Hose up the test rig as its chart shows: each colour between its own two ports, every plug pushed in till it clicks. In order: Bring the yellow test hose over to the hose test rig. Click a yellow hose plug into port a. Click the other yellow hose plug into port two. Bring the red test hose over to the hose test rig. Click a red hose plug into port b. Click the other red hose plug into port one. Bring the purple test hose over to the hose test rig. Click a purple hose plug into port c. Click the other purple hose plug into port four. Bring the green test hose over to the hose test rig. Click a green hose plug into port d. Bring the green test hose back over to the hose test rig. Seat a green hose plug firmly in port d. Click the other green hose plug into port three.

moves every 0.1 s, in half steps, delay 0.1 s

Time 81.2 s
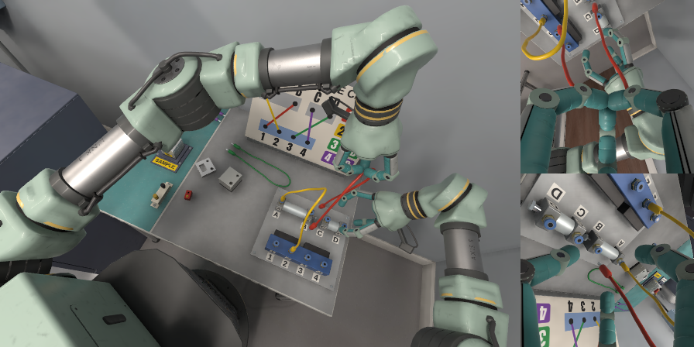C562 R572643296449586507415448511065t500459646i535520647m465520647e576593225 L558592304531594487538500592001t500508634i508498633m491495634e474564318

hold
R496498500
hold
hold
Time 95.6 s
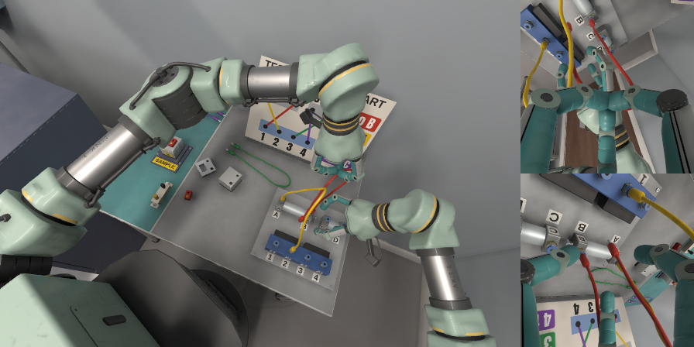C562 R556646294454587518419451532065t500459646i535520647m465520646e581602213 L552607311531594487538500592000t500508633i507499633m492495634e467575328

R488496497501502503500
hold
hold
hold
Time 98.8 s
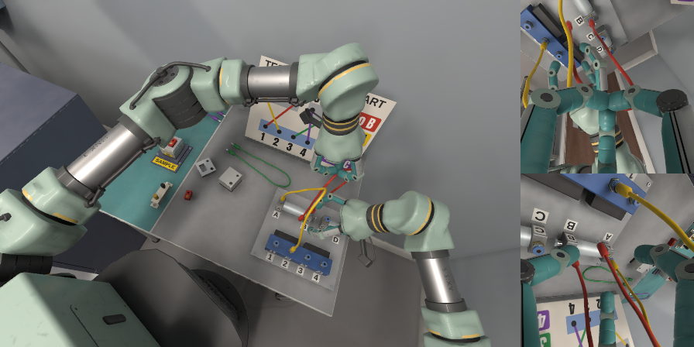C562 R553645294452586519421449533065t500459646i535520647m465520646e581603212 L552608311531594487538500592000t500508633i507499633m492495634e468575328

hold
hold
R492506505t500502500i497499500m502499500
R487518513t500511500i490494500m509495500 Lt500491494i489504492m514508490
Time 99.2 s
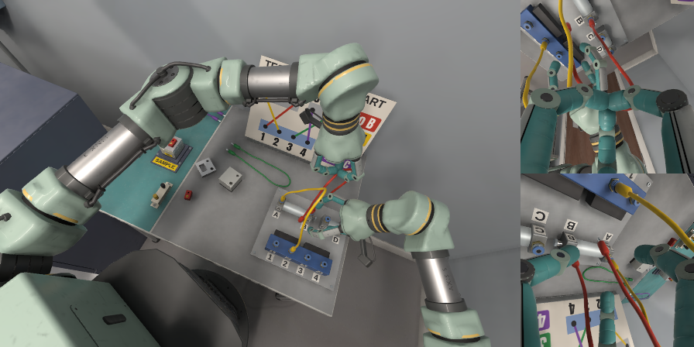C562 R553645294452586519421449533065t500459646i535520647m465520646e581603212 L552608311531594487538500592000t500508633i507499633m492495634e468575328

R479538522t500502500i496498499m503498500 Lt500491493i489504491m514508489
R474550526t500507499i491495498m509495498
R470556526t500505500i496498500m504498500 Li488504491
R469552519t500505500
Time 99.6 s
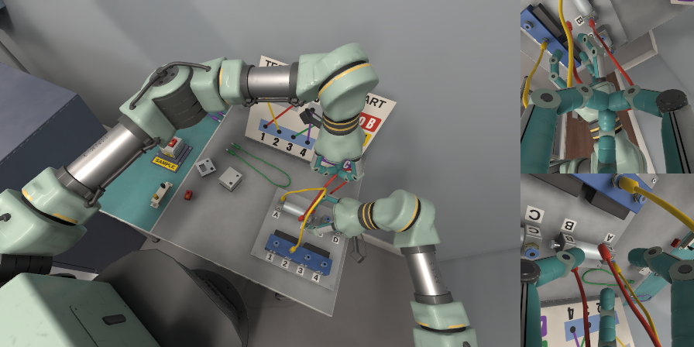C562 R550651297452586519421449533052t500465646i528516646m471517646e579607215 L552608311531594487538500592000t500507633i507499633m492495634e468575328

R476540511t500504501m502499501
R482526505t500504499i494496498m506496499
R489512503t500501500i500499500m501499500
Ri501500500
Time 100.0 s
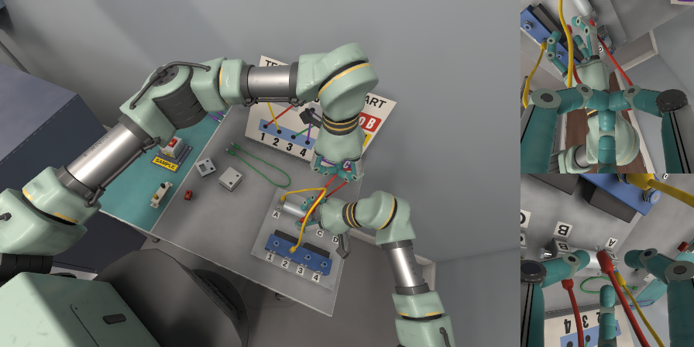C562 R547659300452586519421449533041t500471647i524514646m475514646e577612218 L552608311531594487538500592000t500507633i506499633m492495634e468575328

hold
Rt500502500i499500500m501499500
Rt500503499i495498499m504498499
Rt500502500i498499500m502499500
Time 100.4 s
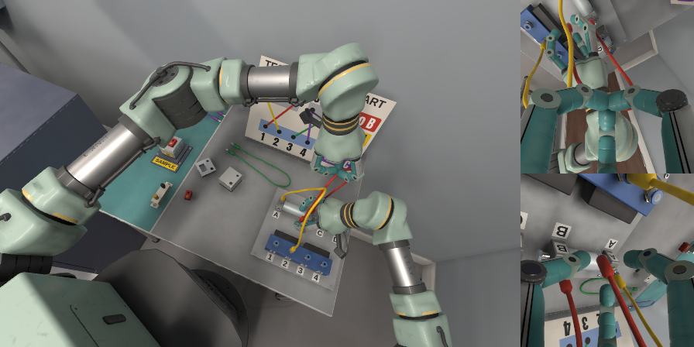C562 R546660300452586519421449533040t500472646i525514646m476514646e577612218 L552608311531594487538500592000t500507633i506499633m492495634e468575328

Rt500504499i495497499m505498499
Rt500502501i499499501m501499501
Rt500503501i497498501m503498501
Rt500503501i497499501m502498501
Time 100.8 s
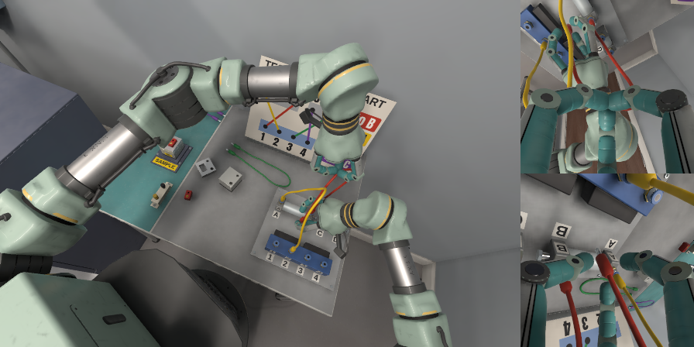C562 R546660300452586519421449533031t500476646i520511646m480512646e577612218 L552608311531594487538500592000t500507633i506499633m492495634e468575328

Rt500505500i496498500m504498500
Rt500506500i495497500m505497500
Rt500505500i495497500m505498500
Rt500505500i496497500m504498500
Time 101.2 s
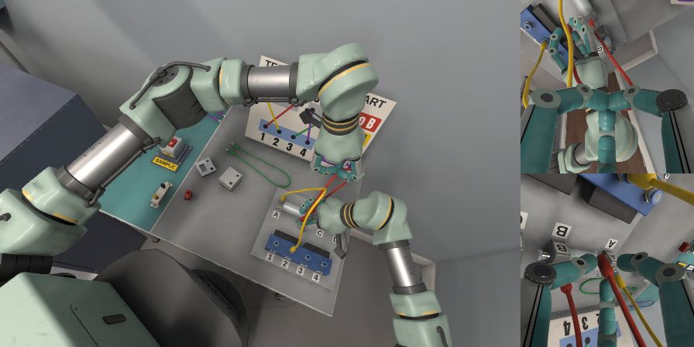C562 R546660300452586519421449533023t500481647i517510647m483510647e577612218 L552608311531594487538500592000t500507633i506499633m492495634e468575328

Rt500505500i495497500m505497500
Rt500505500i495497500m505497500
Rt500505500i495497500m505497500
Rt500503498i496498497m504498497
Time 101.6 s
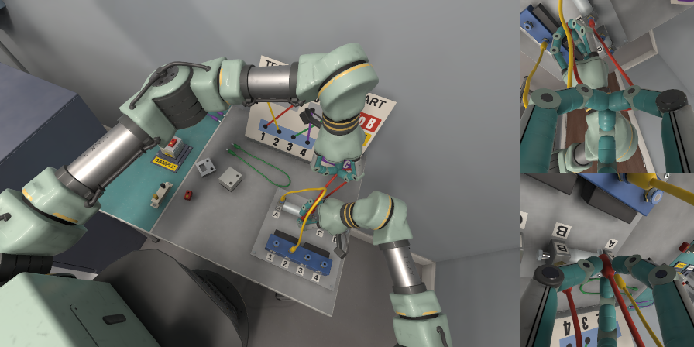C562 R546660300452586519421449533013t500486647i512507647m487507647e577612218 L552608311531594487538500592000t500507633i506499633m492495634e468575328

Rt500507495i490494493m510494493
Rt500512493i484491489m516491489
Ri483491490m516491490
R498496496t500512494
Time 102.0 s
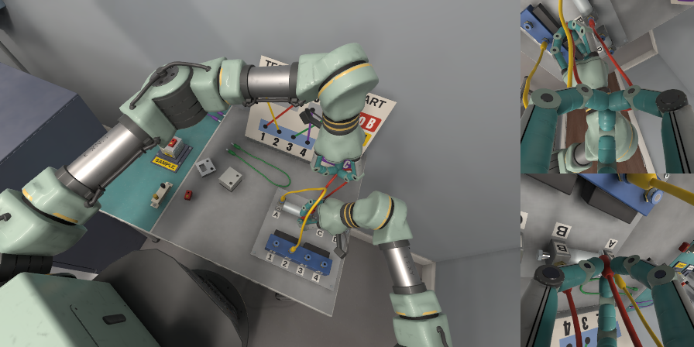C562 R546660300452586519421449533009t500487646i511506646m489506646e577612218 L552608311531594487538500592000t500507633i506499633m492495634e468575328

R500496488501502498500 L495498497
R504494474499506494500 L493502493
R515494450496512491500 L490508489
R523492429494518487500 L486512484
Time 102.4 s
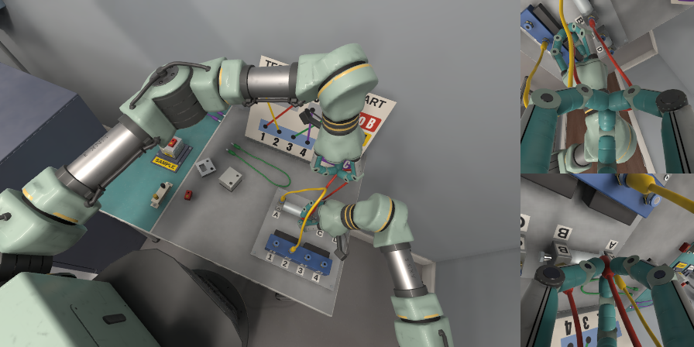C562 R546660298454586520421449534009t500488646i511506646m489506646e578612216 L552608311531594487538500592000t500507633i506499633m492495634e467576328

R527490413492524486500 L485518479
R521490407493526484500 L484522476e498530506
R505490406492526483500 L485522474
R483492411491526485500 L483522475
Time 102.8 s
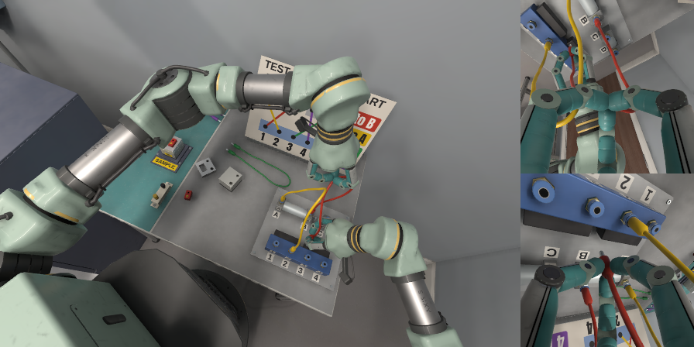C562 R551659284464591522422458546009t500488646i511506646m489506646e582610202 L550611307532594487538500592000t500507633i506498633m492495634e466579329

R455496422490526486500 L483522475
R432500436491526487500 L484522476
R413500457492526490500 L484522476
R406498481493526493500 L483524478
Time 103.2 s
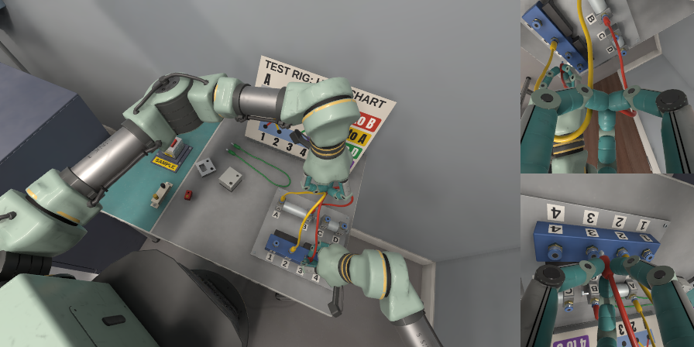C562 R546659270477595522427468560009t500488646i510506646m489506646e584609191 L548615303532594487538500592000t500507633i506498633m492495634e466583330

R404496506495524497500 L482524477
R410496526497522498500 L481522478
R434498548498518499500 L482520479
R460498564500512500500 L484518480
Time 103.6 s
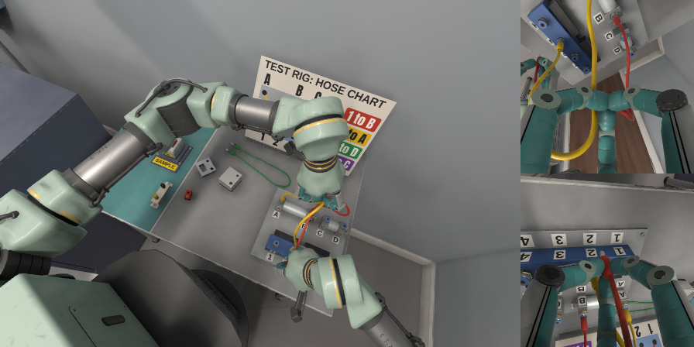C562 R530659269483596522436472572009t500488646i510506646m489506646e582612201 L545620299532594487538500592000t500507633i506498633m492495634e465587331

R485502569 L488514485
R498504563 L491510487
R504506543
R502504523
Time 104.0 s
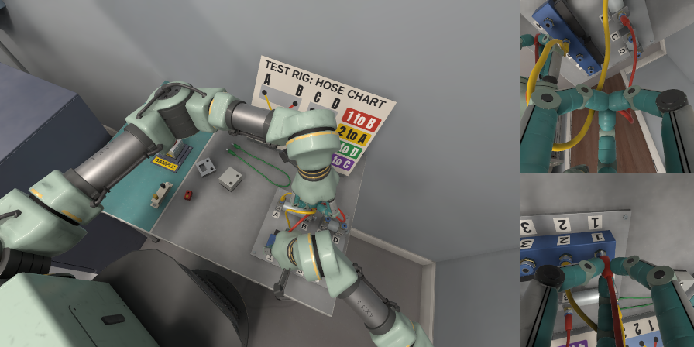C562 R526660280485596523440472575009t500488646i510506646m488505646e578614213 L544623296532594487538500592000t500508633i506498633m492495634e464589332

R500502507
hold
hold
hold
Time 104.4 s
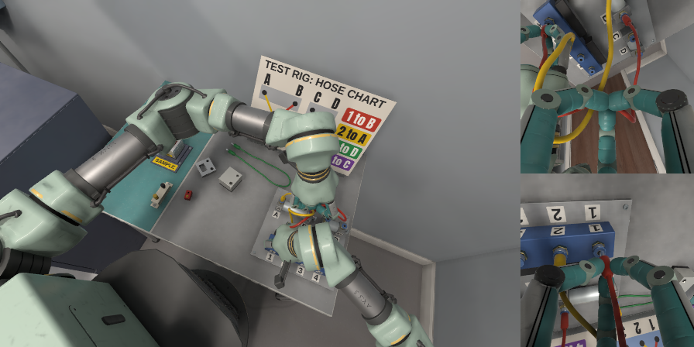C562 R526660283485596523440472575009t500488646i510506646m488505646e577614215 L543623296531594487538500592000t500508633i506498633m492495634e464589332

R499496502497500498500
R501496503493500496500
R500498504493500496500
R498504503492500497500
R499508502
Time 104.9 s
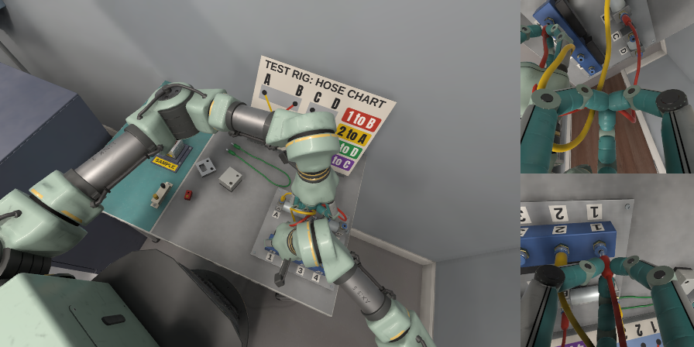C562 R526661284486597521440475576009t500488646i510506646m488505646e577613217 L543623296531594487538500592000t500508633i506498633m492495634e464589332

R499510502
R498510499
R497508498
hold
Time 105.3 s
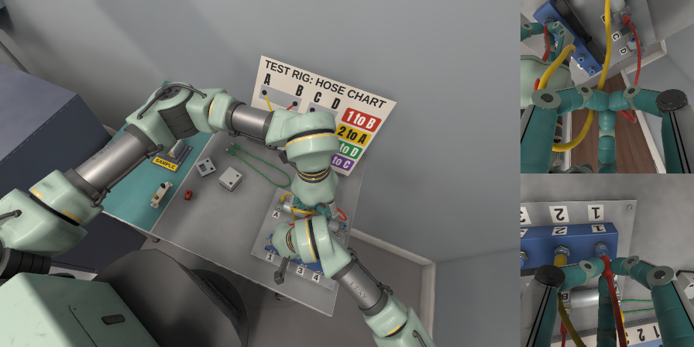C562 R527662284487597519440477576009t500488646i510506646m488505646e576613218 L543623296531594487538500592000t500508633i506498633m492495634e464589332

hold
hold
R498506499 Lt500494496i492503494m511507492
R498510499 Lt500508504i506495503m497499501
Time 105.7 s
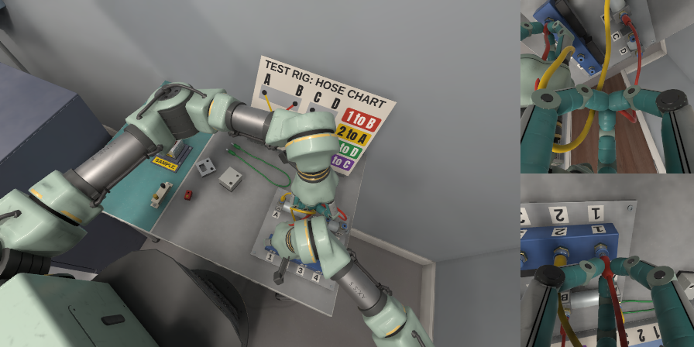C562 R527663284487597519440477576009t500488646i510506646m488506646e576614218 L543623296531594487538500592000t500508633i506498633m492495634e464589332

R497514498 Lt500522509i523485510m480488508
R497518498 Lt500528510i528482511m473484509
R497524498 L497496501t500525506i531481509m471483508
R497528498 L495488504t500516502i524486503
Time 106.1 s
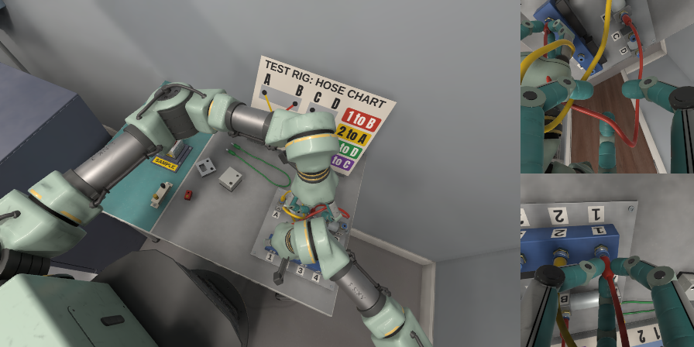C562 R526664284487597520440477576008t500488646i510506646m489506645e576614218 L543623295531594487538500592045t500530643i526485642m473484642e464589332

R497530498 L491466514i517490500m494497500
R497530498 L487438525t500502499m501501499
L479412537t500501499i504498499
L476402542i496503500m502501500
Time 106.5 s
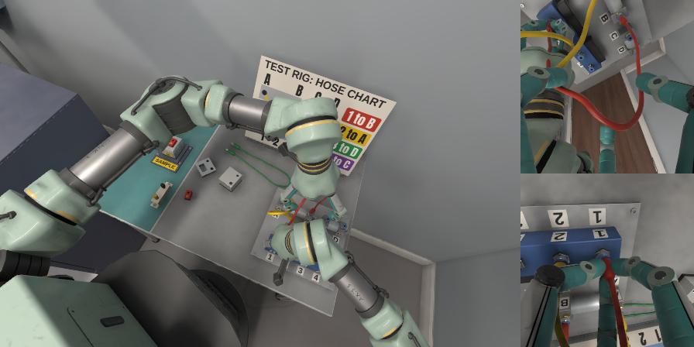C562 R527666284487597520440476576008t500489645i510507646m489506645e576616217 L542616298532594487538500592075t500541643i546473643m462479643e463586332

L478416536i491505500
L484440525i491505500
L491468514i493504500
hold
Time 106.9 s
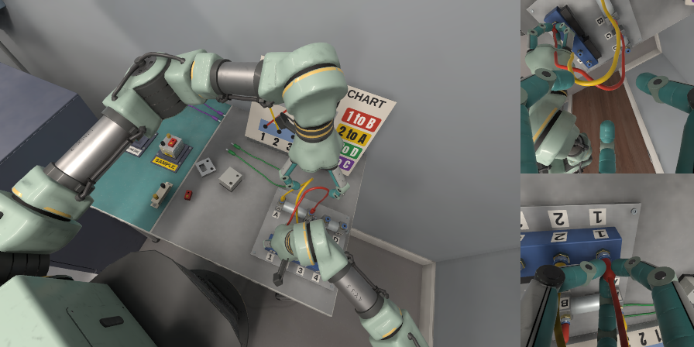C562 R527666284487597520440477576008t500490644i510508646m489506645e576616217 L539603304532594487538500592069t500541643i538478643m464479644e459575333

hold
L497498501
hold
hold
hold
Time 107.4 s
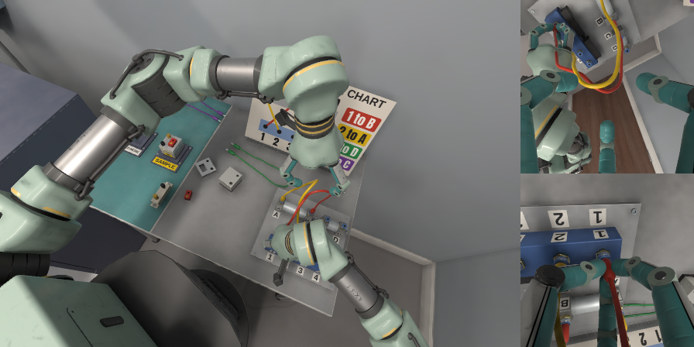C562 R527666284487597520440477576008t500490644i510508646m489506645e576616217 L538602304531594487538500592067t500541643i536479643m464479644e459574333

L499498502
L500500504
hold
hold
hold
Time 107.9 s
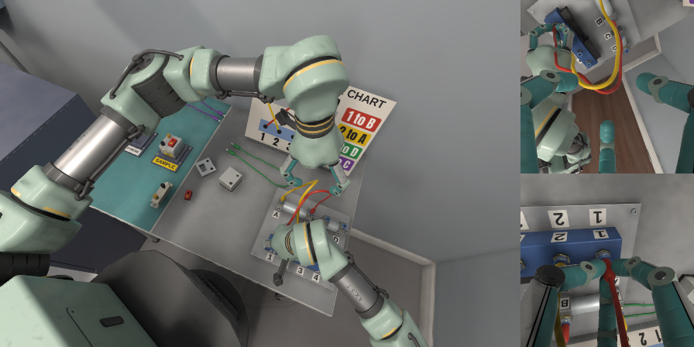C562 R527666284487597520440477576008t500490644i510508646m489506645e576616217 L539602304531594487538500592067t500541643i536479643m464479644e459574333

R496512502 L487504509499496502500t500497497i496502495m504502495
R496504502 L476510520499492502500t500492493i490506489m510506489
R496498502 L454520540497484505500t500489491i494504494m507504494
R496492502i485490490 L433528557496476507500t500493497i497502500m503502500e445530534
R496492502501500498500t500504498i491493494m509495495 L413538575494468510500t500503502i499500497m501500497
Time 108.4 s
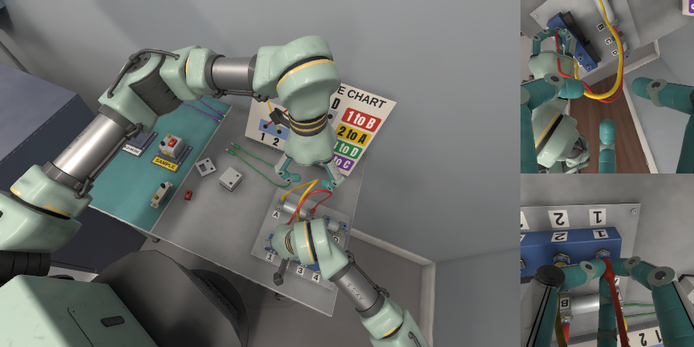C562 R527665284487597519440477576008t500489645i510507646m489506646e576615217 L535604308531594488534501594050t500534637i528484635m472484636e456575336

R497492501t500493500i503501498m498502499 L399544585494462510500t500503500i498501496m502501496
R503488492t500486501i512506500m489507501 L392546593493460512500t500501497
R508482479t500485501i513507500m488508501 L389548593494460513500t500496495i502499500m499499500
R515476462t500490501 L392550593494460513500t500495496i496502498m504502498
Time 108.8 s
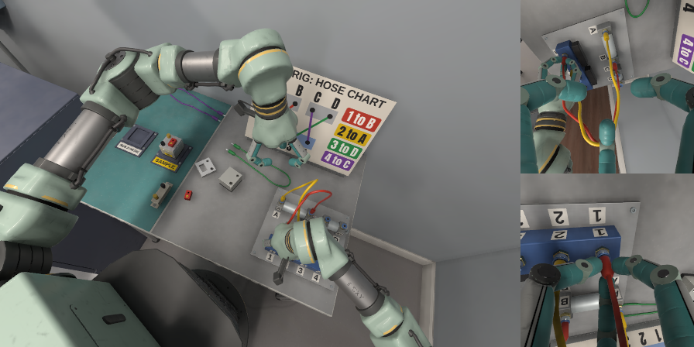C562 R527665284487597519440477576016t500483645i513508645m487507645e576615217 L519612323528596490512506599048t500534636i526485633m473485633e439582343

R516472451500496500500i505503501 L394552589495458511500t500498498i499500500m501500500
R504472441501490498500m499501500 L396550586495458511500t500500501i496502498m504503498
R489472434502482497500 L395552585498458511500t500497499i494504497m506504497
R480474431503476495500t500501500 L392552588498458511500t500499500i501500500m499500500
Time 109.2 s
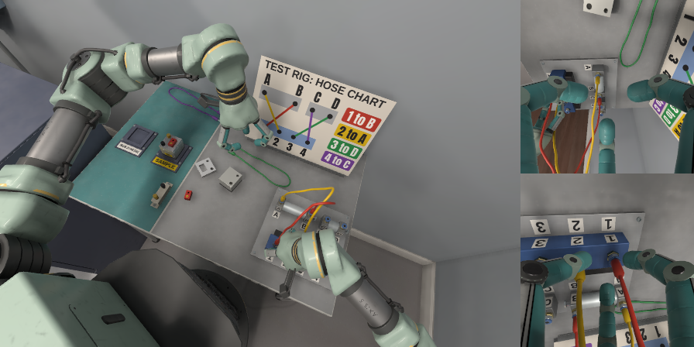C562 R529660277487597519438477575038t500473646i524514646m477513647e579612210 L499621339523597493486510599043t500531633i525485632m475485632e420588348

R479474432503470495500t500495500i504502500m496502500 L388552592498458511500t500500499m497498501
R482476442503470495500t500487500i511506500m489506500e512472470 L389552593498458511500
R490478456503472495500t500487500i511506500m488507500e510470476 L392552593499460509500t500501500
R495484473502482497500e506480487 L393552591499460509500i501499501
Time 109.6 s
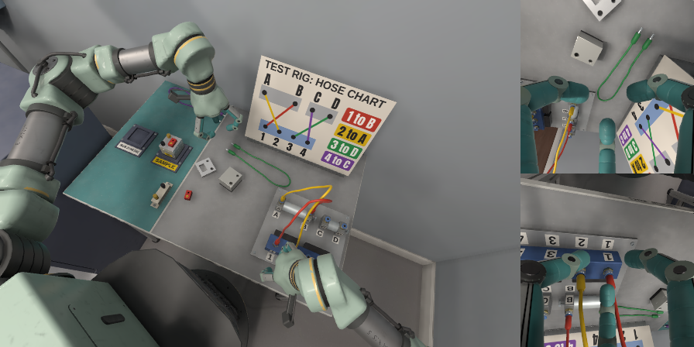C562 R526656265487597520426478563046t500468646i527516647m474515647e582609204 L479631356518598497460510591043t500530632i525486632m475486632e402592347

Re502498494 L392554588499458509500
L394552589499458509500
R501498498 L394548589502458508500
L394548589502458508500
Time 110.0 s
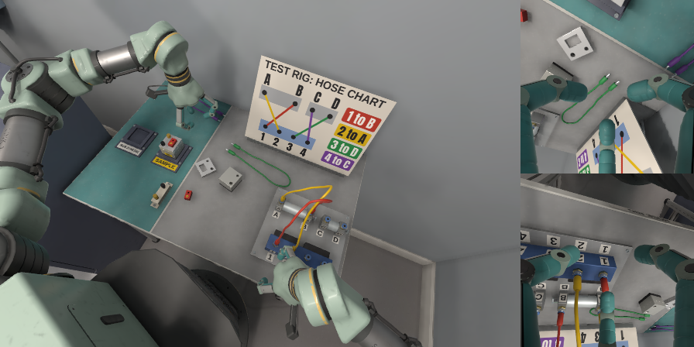C562 R525654262487597519420478557065t500460646i535520647m465520647e583606202 L460641373513599500438509578044t500530632i526485633m474485632e389595345

L394546589503458507500
L394546589503458507500
L394546589503456507500
L396548586506456506500
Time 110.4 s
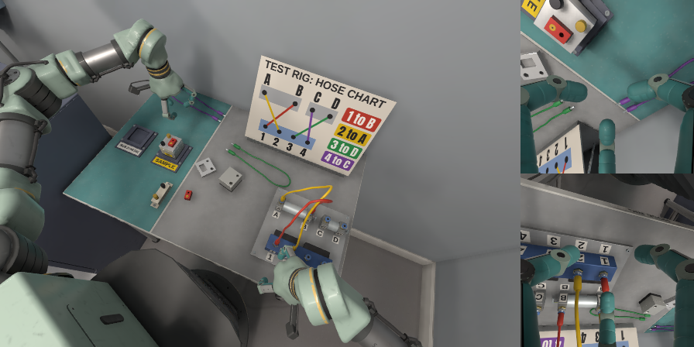C562 R525654262487597519421478557065t500460646i535520647m464521647e583606202 L441650390509600503419505559044t500530632i526485633m474485632e382597342

L398548583506458506500
L407544576506462506500
L417540568504466505500
L439528552505474503500
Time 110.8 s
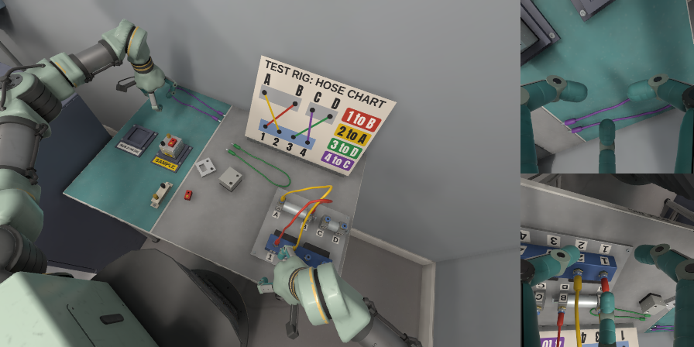C562 R525654262487597519421478557065t500460646i535520647m464521647e583606202 L422660406504600507407501536044t500530632i526485633m474485632e381600342

L458516533503484502500
L479504515
L493498503502498501500
L499496497
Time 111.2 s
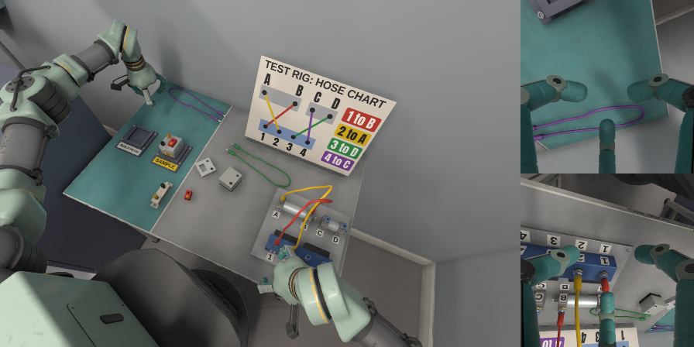C562 R525654262487597519421478557065t500460646i535520647m464521647e583606202 L413664414501600508403499524044t500530632i526485633m474485632e385602343

hold
hold
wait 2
R502498497 L504496493
R503498495 L504494493
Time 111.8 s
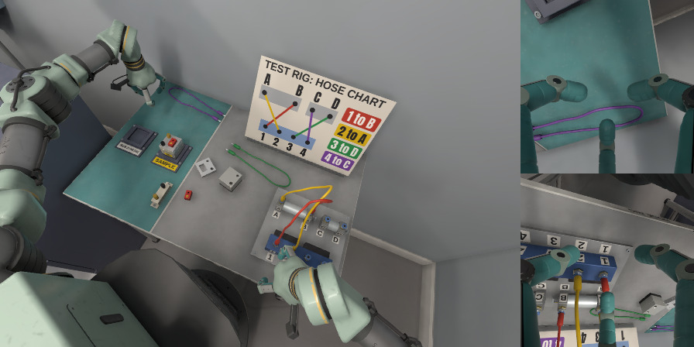C562 R525654262487597519421478557065t500460646i535520647m464521647e583606202 L412664414501600509403499524044t500530632i526485633m474485632e385602343

L503494492
hold
L500496496
hold
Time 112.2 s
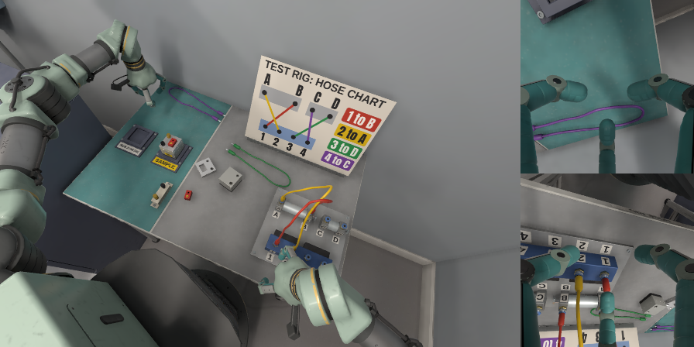C562 R526654262487597519421478557065t500460646i535520647m464521647e583606201 L413664413501600509403499524044t500530632i526485633m474485632e384602343

hold
B499503498
B495511491
B489523482
B483535473
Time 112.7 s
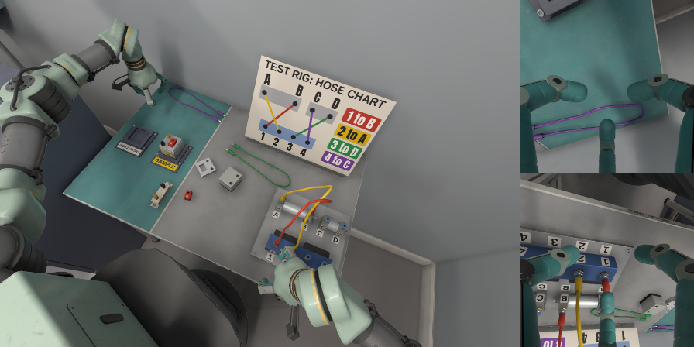C562 R525655261487597520421478557065t500460646i535520647m464521647e581606201 L414664414501600509403499525044t500530632i526485633m474485632e384602344

B478545466
B475552460
B473557456
B473559454
